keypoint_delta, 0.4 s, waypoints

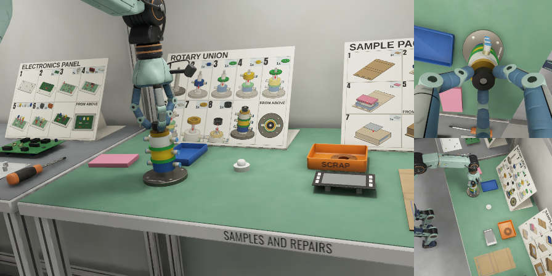R -134 212 879, 0 100 0, -64 0 -77, 32, tips 0 -23 147, 21 12 147, -21 12 147. Camera 352, -3 28 96, 100 9 0

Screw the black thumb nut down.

R500500501485499482514500516t500523490i472484484m527484485
